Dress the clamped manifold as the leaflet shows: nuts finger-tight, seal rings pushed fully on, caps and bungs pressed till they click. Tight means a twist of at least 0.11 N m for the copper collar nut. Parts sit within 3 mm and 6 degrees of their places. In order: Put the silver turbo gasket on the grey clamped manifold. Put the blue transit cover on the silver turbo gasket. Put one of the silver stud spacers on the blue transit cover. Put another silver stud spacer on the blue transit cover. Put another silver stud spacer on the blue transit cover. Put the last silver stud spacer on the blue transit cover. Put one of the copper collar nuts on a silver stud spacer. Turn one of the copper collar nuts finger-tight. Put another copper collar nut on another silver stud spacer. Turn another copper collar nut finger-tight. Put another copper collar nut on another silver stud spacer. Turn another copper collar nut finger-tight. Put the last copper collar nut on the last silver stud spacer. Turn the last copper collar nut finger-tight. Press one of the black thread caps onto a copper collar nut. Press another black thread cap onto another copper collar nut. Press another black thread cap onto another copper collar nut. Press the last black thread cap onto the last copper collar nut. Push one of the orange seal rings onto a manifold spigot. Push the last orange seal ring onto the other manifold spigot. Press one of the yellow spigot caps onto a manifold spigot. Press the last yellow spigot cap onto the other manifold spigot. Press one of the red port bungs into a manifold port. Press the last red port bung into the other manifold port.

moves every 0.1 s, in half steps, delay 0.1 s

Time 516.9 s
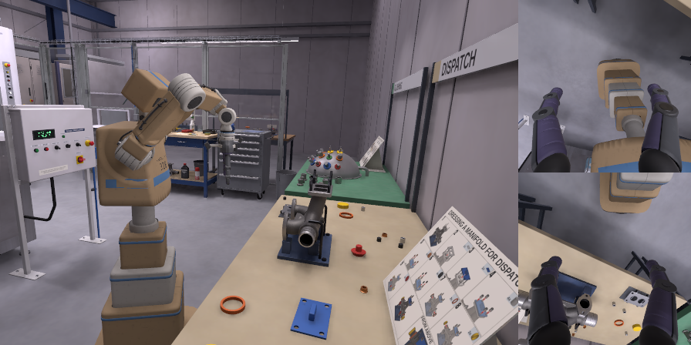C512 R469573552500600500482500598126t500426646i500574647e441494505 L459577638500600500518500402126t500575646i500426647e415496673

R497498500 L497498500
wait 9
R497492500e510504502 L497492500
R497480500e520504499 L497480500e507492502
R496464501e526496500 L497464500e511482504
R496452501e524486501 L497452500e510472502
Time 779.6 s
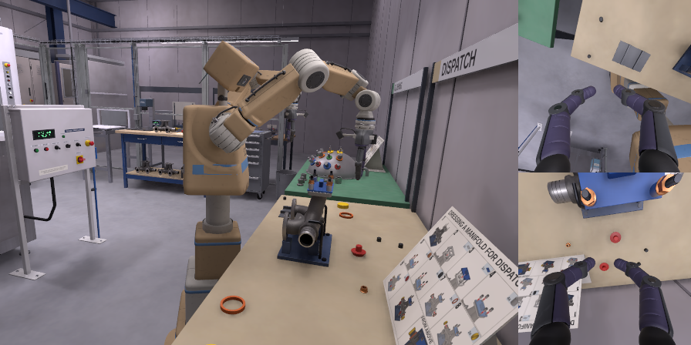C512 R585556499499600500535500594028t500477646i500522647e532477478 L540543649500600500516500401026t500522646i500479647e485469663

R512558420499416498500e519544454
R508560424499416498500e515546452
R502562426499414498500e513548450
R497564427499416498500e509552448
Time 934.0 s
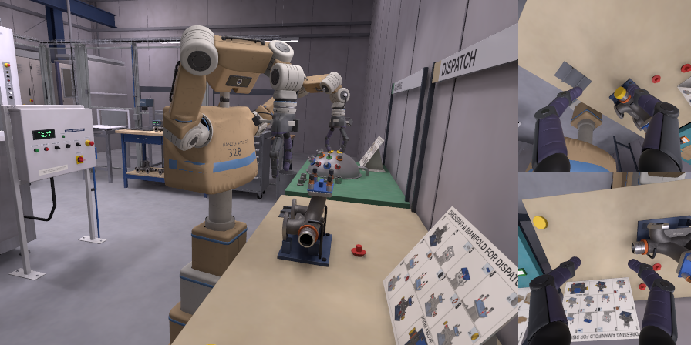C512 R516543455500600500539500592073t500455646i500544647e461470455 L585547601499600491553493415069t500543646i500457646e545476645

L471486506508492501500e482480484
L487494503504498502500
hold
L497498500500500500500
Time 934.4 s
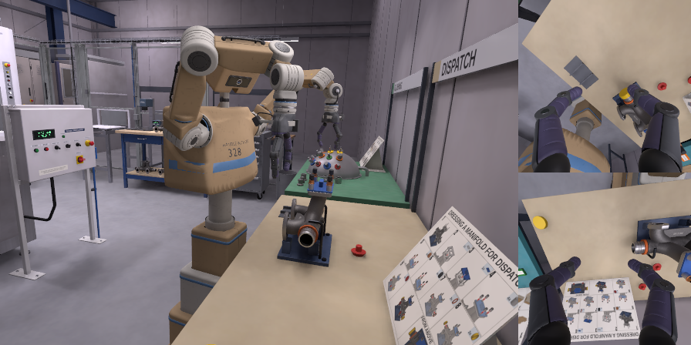C512 R516543455500600500539500592073t500455646i500544647e461470455 L579543603500600500560500420069t500543646i500457646e540470643

hold
hold
hold
hold
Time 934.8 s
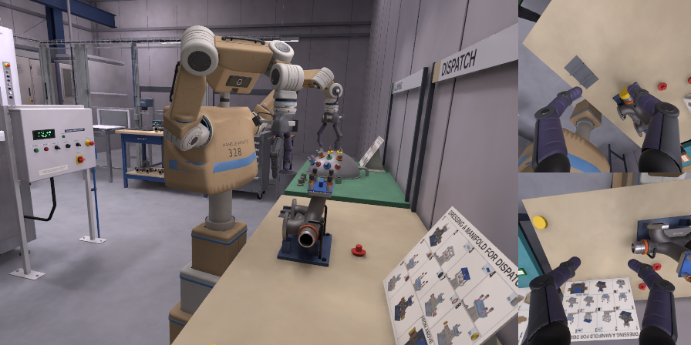C512 R516543455500600500539500592073t500455646i500544647e461470455 L579543603500600500560500420069t500543646i500457646e540470643

hold
R496498501
hold
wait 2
L497498503 B500498500
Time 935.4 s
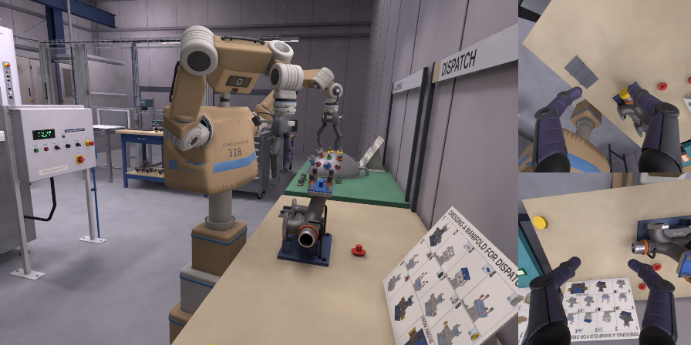C512 R516543455500600500539500592073t500455646i500544647e460470455 L579543603500600500560500420069t500543646i500457646e540470643

B502489500
B504477500
B506466500
B508455500
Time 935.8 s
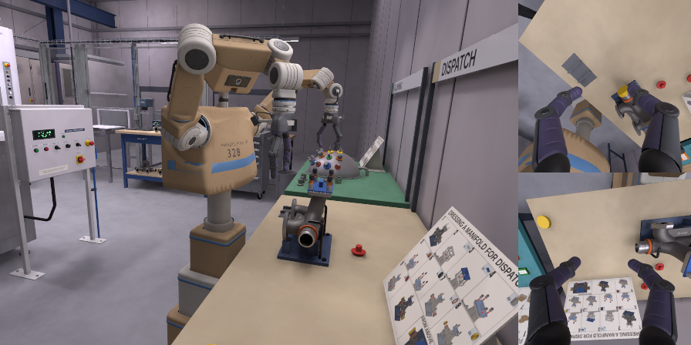C512 R515542449499600500539501592073t500455646i500544647e459470450 L578544597500600499560500420069t500543646i500457646e539470638

B509448500
B510440500
B510437500
B510437500
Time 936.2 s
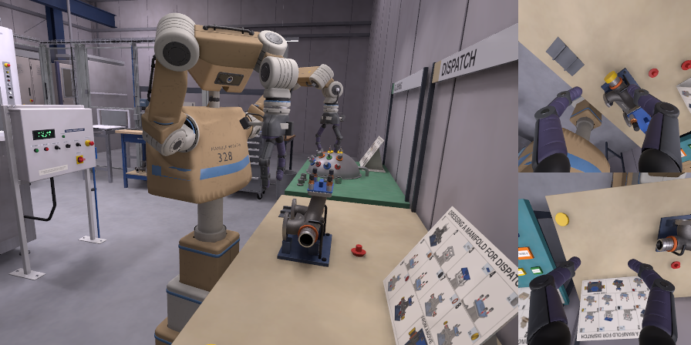C512 R509543425500600500539500592073t500455646i500544647e454470428 L572543573500600500560500420069t500543646i500457646e534470616

B510437499
R497498503 B510441499
B509449500
B507456500
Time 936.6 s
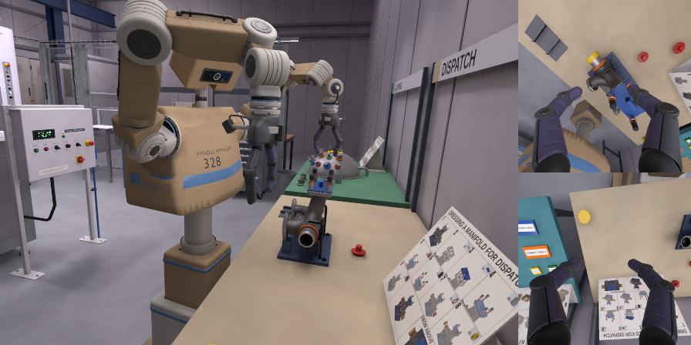C512 R502543399500600500539500592073t500455646i500544647e447470403 L565543546500600500560500420069t500543646i500457646e527470590

B505468500
B504479500
hold
hold
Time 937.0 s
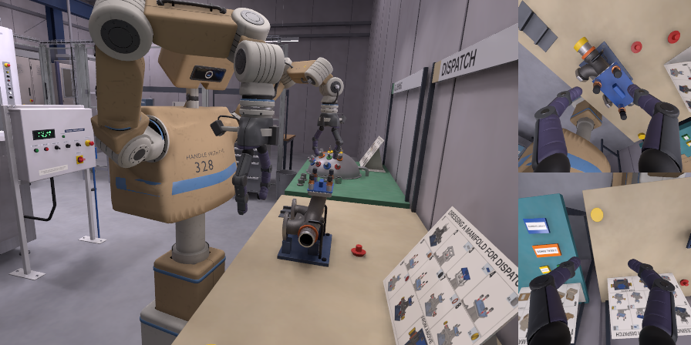C512 R499543387500600500539500592073t500455646i500544647e444470388 L562543534500600500560500420069t500543646i500457646e524470576

hold
hold
hold
hold
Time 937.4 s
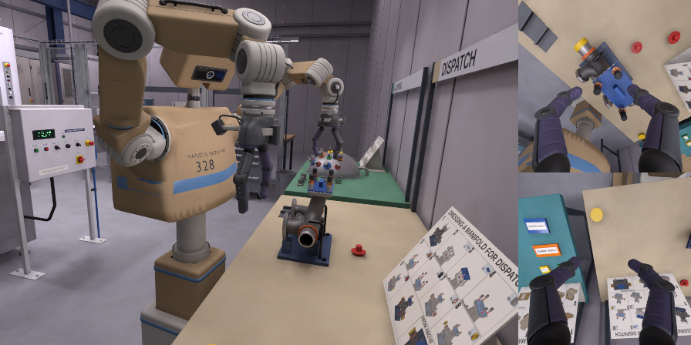C512 R500543388500600500539500592073t500455646i500544647e444470388 L563543535500600500560500420069t500543646i500457646e524470575

hold
hold
R497502503
R494510502
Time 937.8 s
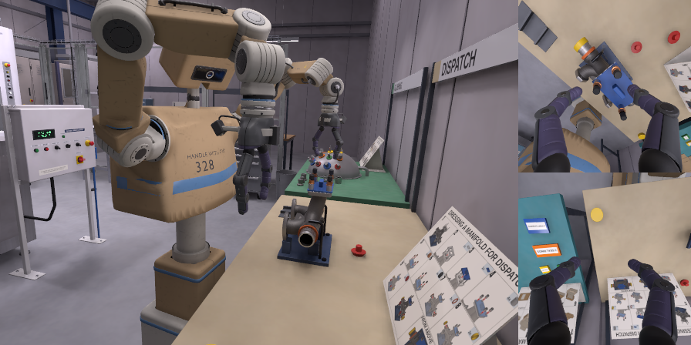C512 R500543387500600500539500592073t500455646i500544647e444470388 L563543535500600500560500420069t500543646i500457646e524470575

R493524501
R492538499
R486556499
R484570500
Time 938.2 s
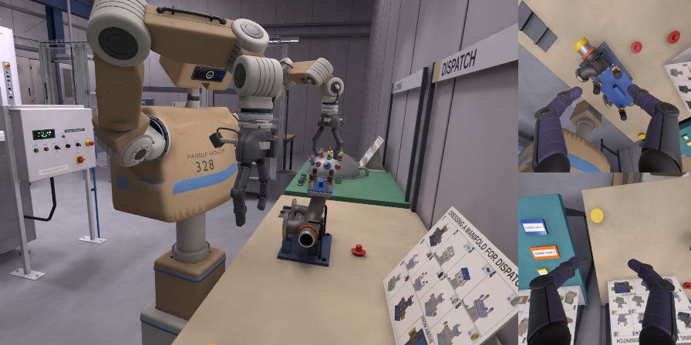C512 R498550387499600500539500592073t500455646i500544647e444473384 L563543535500600500560500420069t500543646i500457646e524470576

R482584500
R482592500
R479596499
R477594498e508560462
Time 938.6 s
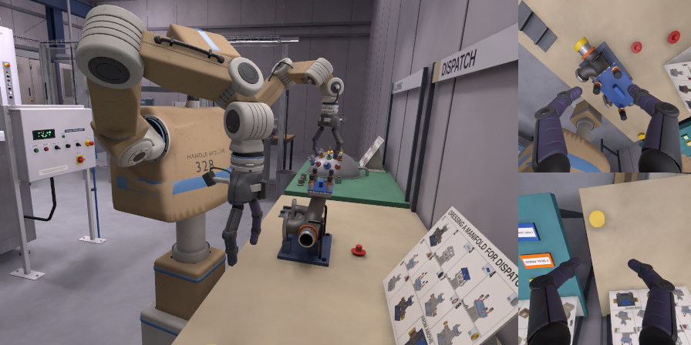C512 R495569387499600500539500592073t500455646i500544647e444482376 L563543535500600500560500420069t500543646i500457646e524470576

R475596497e508572460
R473596499e506574464
R470594498e503576469
R470592498e500570474
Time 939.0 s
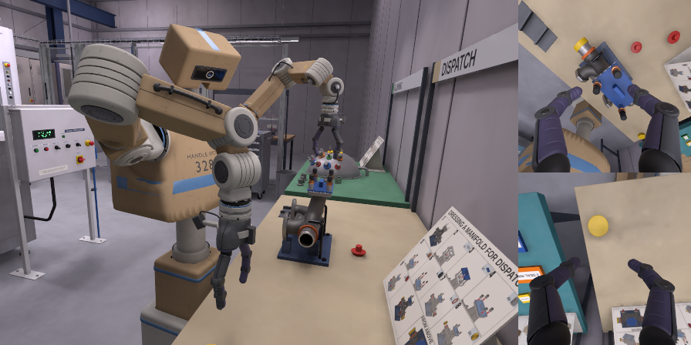C512 R490591386499600500539500592073t500455646i500544647e445496368 L563543535500600500560500420069t500543646i500457646e524470576

R467584498e494568477
R467568498499500498500e490558482
R467550498e482548484
R469536500e479540487
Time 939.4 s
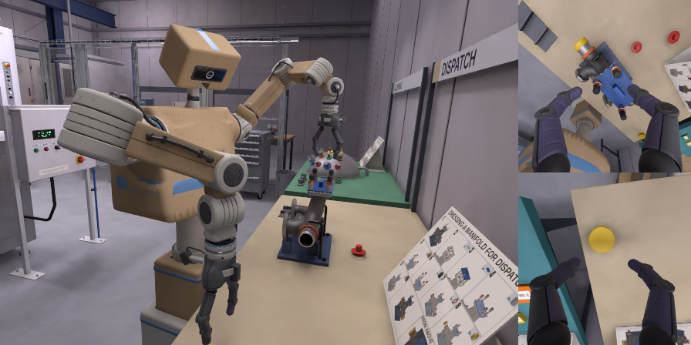C512 R483608385499600500539500592073t500455646i500544647e444511363 L562543535500600500560500420069t500543646i500457646e524470576

R476524499
R487514500
hold
hold
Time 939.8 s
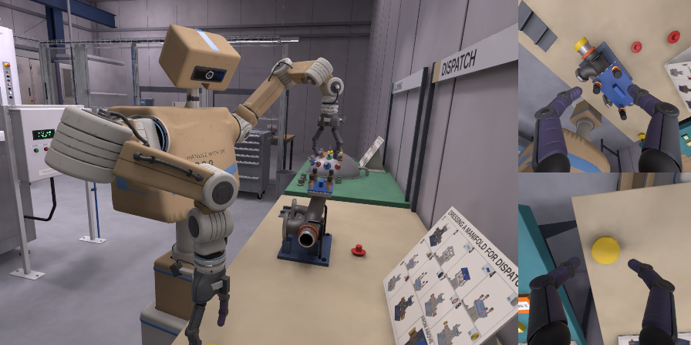C512 R480614385500600500539500592073t500455646i500544647e441517361 L562543535500600500560500420069t500543646i500457646e524470575

R498496501
hold
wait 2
R498502501
R500510503
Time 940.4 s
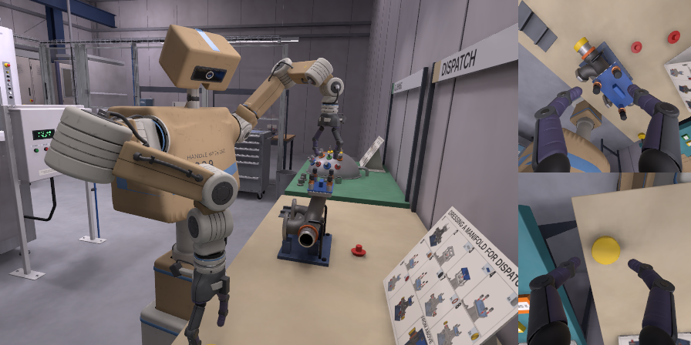C512 R480614385500600500539500592073t500455646i500544647e440517361 L562543535500600500560500420069t500543646i500457646e524470575

R500520503
R500528503
R498534504e506534498
R498536504
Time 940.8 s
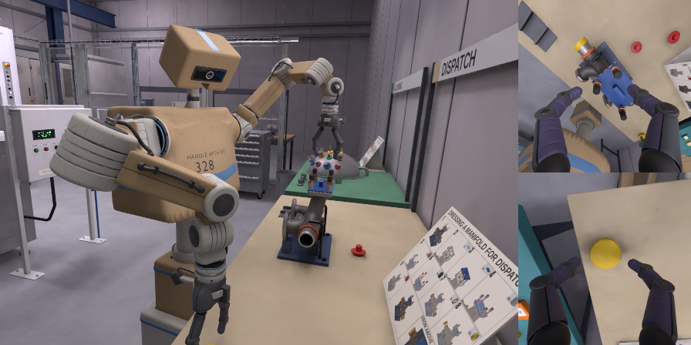C512 R480619385500600500539500592073t500455646i500544647e442519361 L563543535500600500560500420069t500543646i500457646e524470575

R497532503
R500524503t500504500i500495500
R500514503
R498506501t500504500
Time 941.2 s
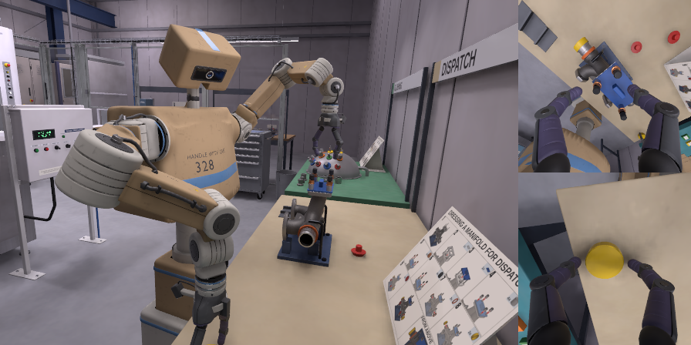C512 R480626385500600500539500592069t500457646i500542647e443525361 L562543535500600500560500420069t500543646i500457646e524470576

Rt500504500i500495500
Rt500505500i500495500
R498498501t500505500i500495500
Rt500505500i500495500
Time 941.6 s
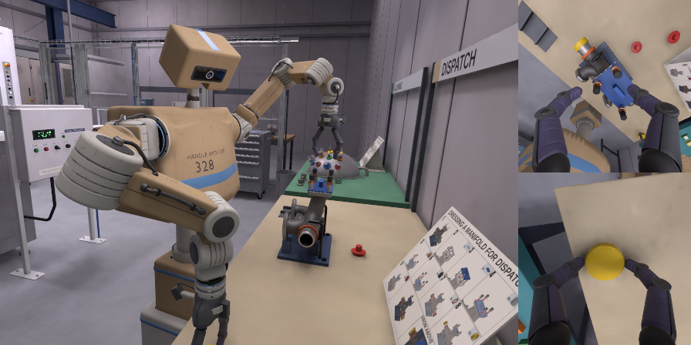C512 R480627385500600500539500592058t500462647i500537647e443526361 L562543535500600500560500420069t500543646i500457646e524470576

Rt500501499i500498499
Rt500510498i500485497
Rt500519495i500472492
Rt500526493i500464488
hold
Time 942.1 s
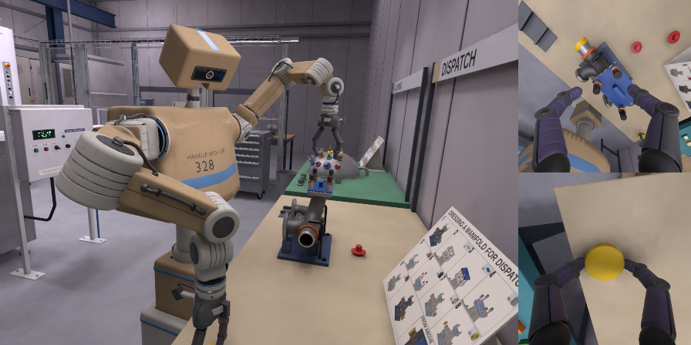C512 R480627385500600500539500592053t500465646i500534646e443526361 L563543535500600500560500420069t500543646i500457646e524470575

Rt500526493i500463488
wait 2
R498494501
R498490501
R498482501
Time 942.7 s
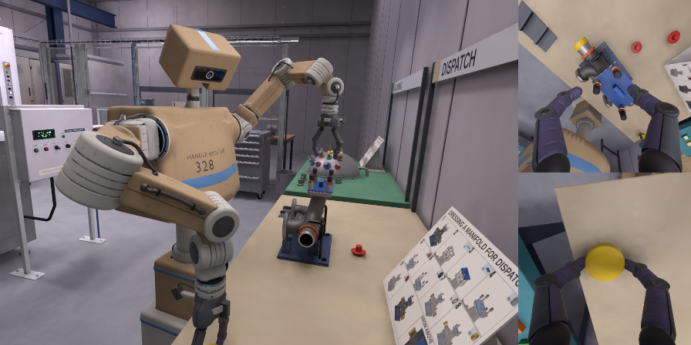C512 R480626385500600500539500592052t500465646i500534646e443526361 L563543535500600500560500420069t500543646i500457646e524470576

R500472503
R506458511504500499500
R516450523510500497500
R536456548522498492500
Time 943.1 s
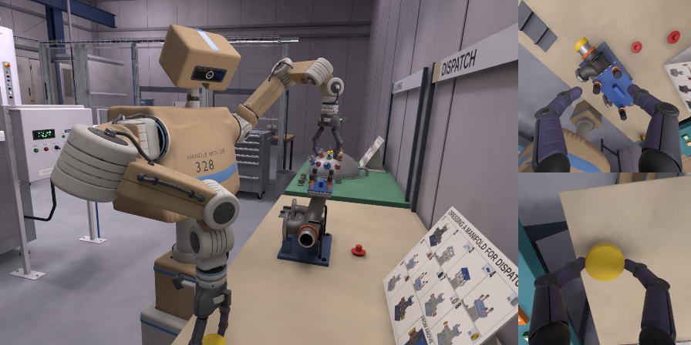C512 R481620387501600502539498592052t500465646i500534646e442523361 L562543535500600500560500420069t500543646i500457646e524470576

R553466571534496491500
R559476578542496489500e514502504
R559480576548496486500
R555482571550496485500
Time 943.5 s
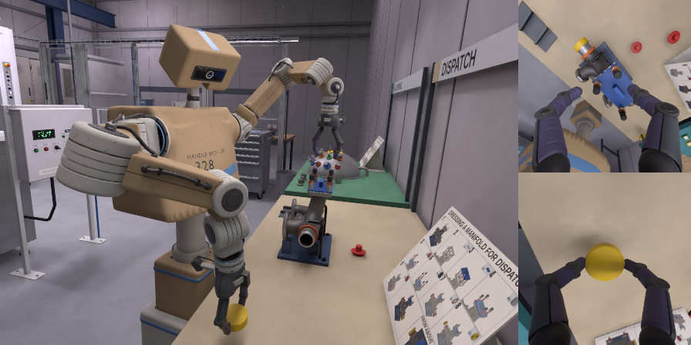C512 R493613402507596528536472589052t500465646i500534646e443522361 L563543535500600500560500420069t500543646i500457646e524470575

R550486568551496484500
R550488568550496482500
R550490565550496482500
R549490563550498482500
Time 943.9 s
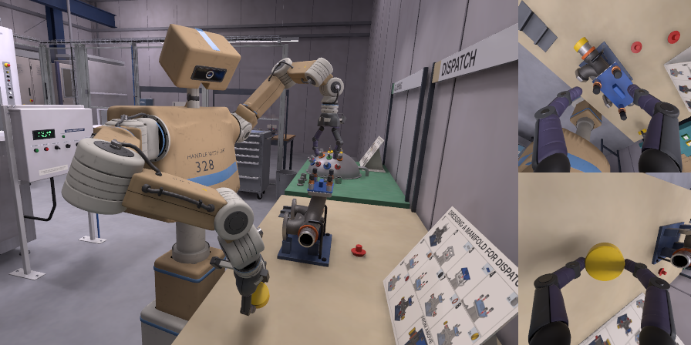C512 R504610417515578560528438573052t500465646i500534646e444528361 L562543535500600500560500420069t500543646i500457646e524470576

R548492562549498481500
R548492564550498479500
R550492568549500481500
R553492571547500482500
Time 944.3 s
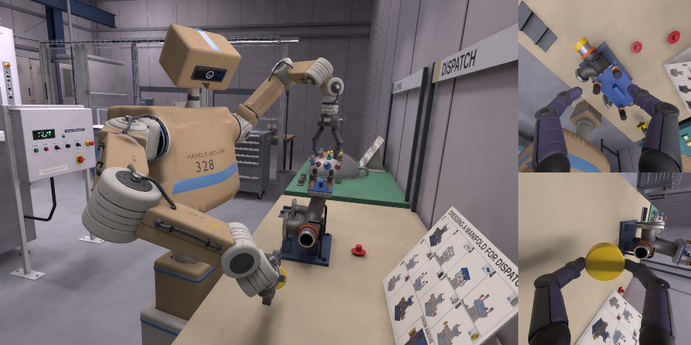C512 R515608431522549584517413546052t500465646i500534646e449539365 L563543535500600500560500420069t500543646i500457646e524470576

R554492575549500481500
R554494575544500482500
R551494572537502485500
R545494564530502489500
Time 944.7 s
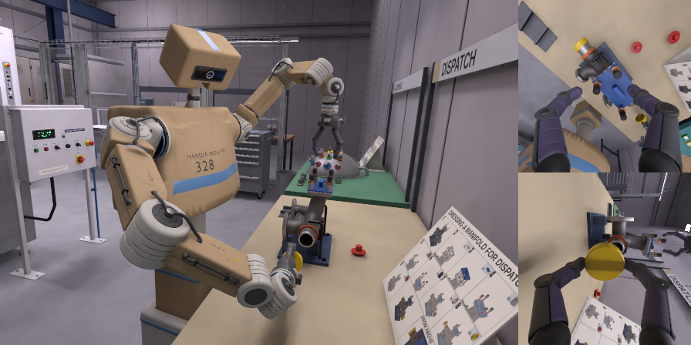C512 R527605447524516596506401515052t500465646i500534646e457556375 L563543535500600500560500420069t500543646i500457646e524470576

R535494552522502492500
R522496536513502494500
R512498521507502496500
R505496509
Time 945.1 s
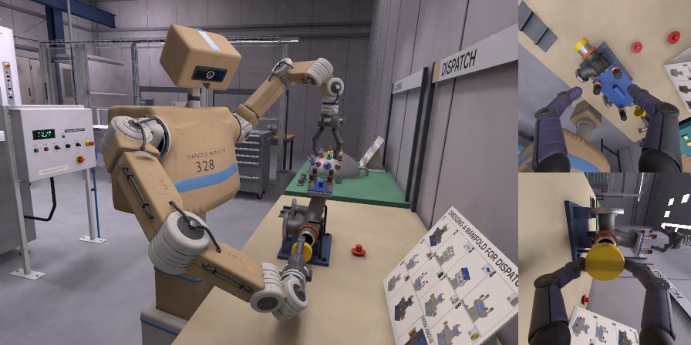C512 R535604457525501597500400501052t500465646i500534646e464565387 L563543535500600500560500420069t500543646i500457646e524470576

hold
R497498500500502500500
hold
R497496503
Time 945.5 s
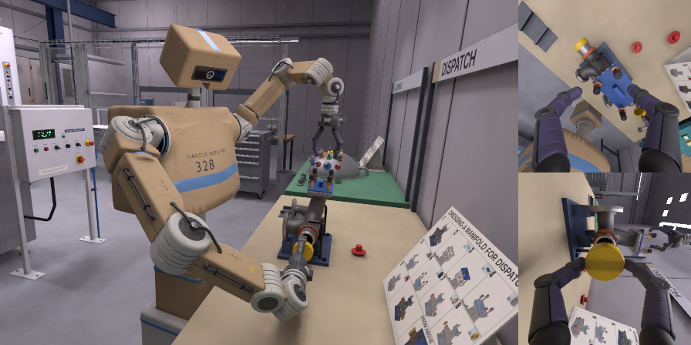C512 R535604457526500597500400500052t500465646i500534646e464566388 L563543535500600500560500420069t500543646i500457646e524470576

R498496507
R500498513
R505498525
R508498535
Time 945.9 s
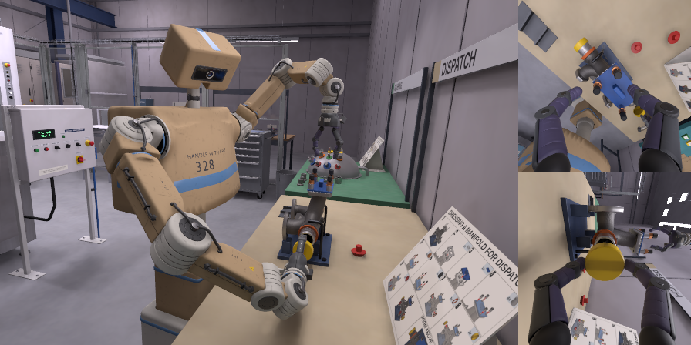C512 R536604459526500596500400500052t500465646i500534646e465566388 L563543535500600500560500420069t500543646i500457646e524470576

R507496541
R507496541
R508496538
R507498533502502499500
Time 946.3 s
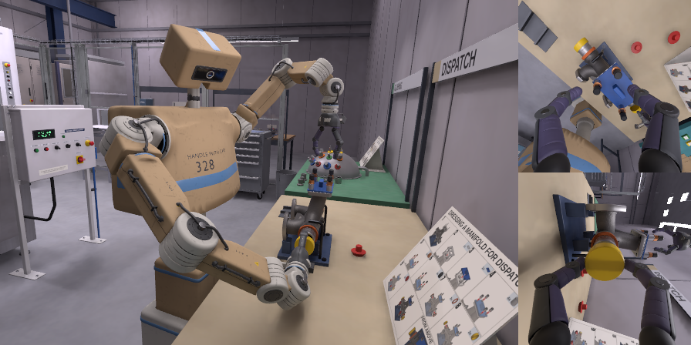C512 R538604468526500597500400500052t500465646i500534646e467568392 L563543535500600500560500420069t500543646i500457646e524470576

R506498529
R503496523
R502496519
R501498517
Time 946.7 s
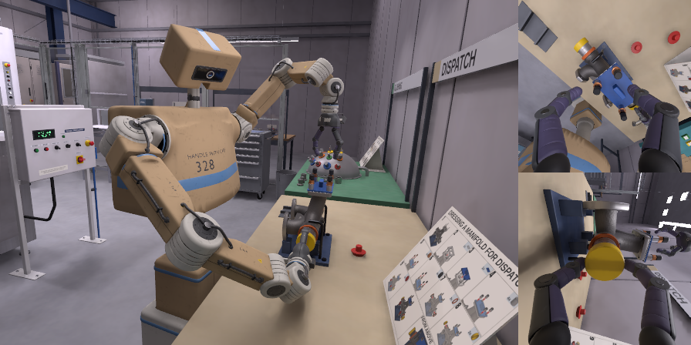C512 R540604474527499596500400499052t500465646i500534646e469569396 L563543535500600500560500420069t500543646i500457646e524470576

R500498513
R499496508
R499496508
hold
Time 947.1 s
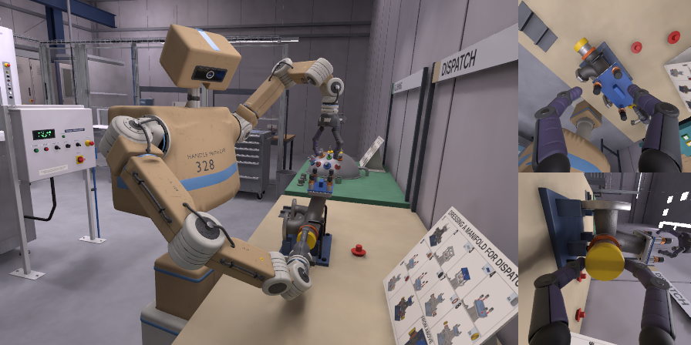C512 R540604477527499596500400499052t500465646i500534646e470569398 L563543535500600500560500420069t500543646i500457646e524470576

R497498503
hold
hold
hold
hold
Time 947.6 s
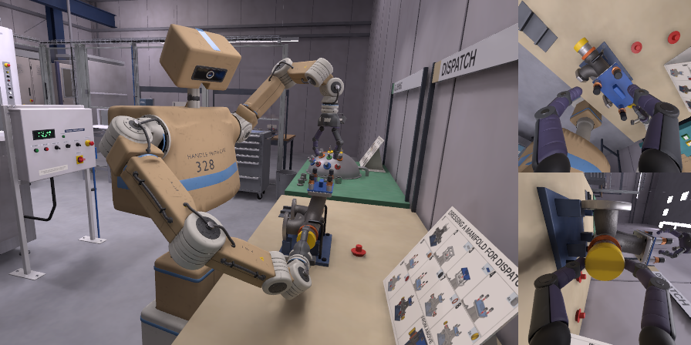C512 R540604477527499596500400499052t500465646i500534646e470570399 L563543535500600500560500420069t500543646i500457646e524470576

R496496498
hold
R496496498
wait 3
R498496501
